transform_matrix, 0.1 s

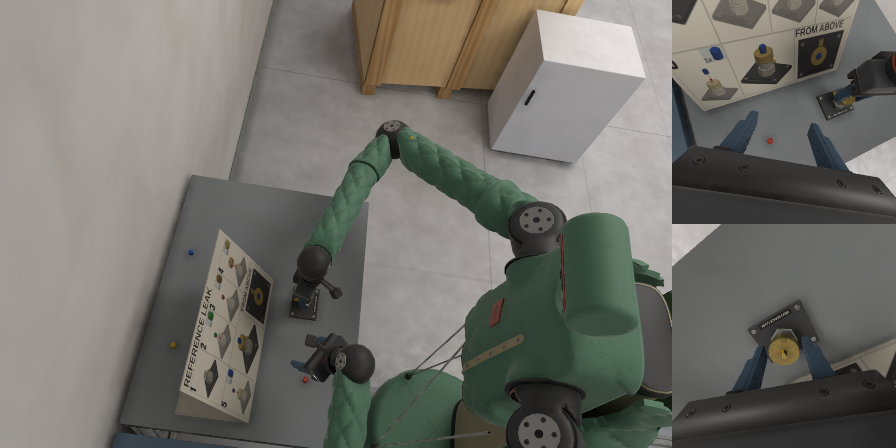R 600 -132 924, 0 0 -100, 22 98 0, 49. L 572 72 1036, 52 -28 -81, -48 -88 0, 70. Camera 603 524 2388, -3 -53 -85, -98 -16 13
right matrix: -0.976 0.219 0.000 0.600 0.219 0.976 -0.004 -0.132 -0.001 -0.004 -1.000 0.924; gripper: 0.049
left matrix: 0.710 -0.477 0.518 0.572 -0.383 -0.879 -0.283 0.072 0.591 0.003 -0.807 1.036; gripper: 0.070

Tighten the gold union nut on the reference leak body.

right matrix: -0.957 -0.290 0.001 0.600 -0.290 0.957 -0.003 -0.133 0.000 -0.004 -1.000 0.924
left matrix: 0.710 -0.477 0.519 0.572 -0.383 -0.879 -0.283 0.072 0.591 0.002 -0.807 1.036
